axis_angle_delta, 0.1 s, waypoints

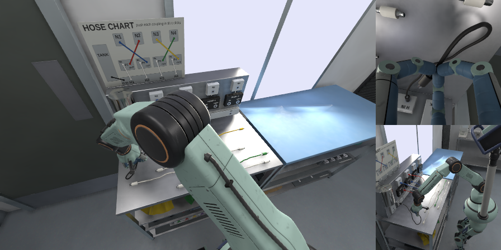R 477 335 72, 21 -10 -97, 35 94 -2, 1, tips 0 -13 133, 6 3 133, -4 3 133. Base. Head -15 45. Camera 50 189 696, 68 -18 -71, -26 -97 0

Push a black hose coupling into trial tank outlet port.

position: 8.1 1.2 -0.7; rotation: 0.04 -0.12 0.99 15.2; gripper: 0.0; thumb: 0.0 0.6 -0.4; index: -0.9 -0.5 -0.6; middle: 0.9 -0.6 -0.8
base: 0.0 0.0 0.0
head: -0.1 0.0
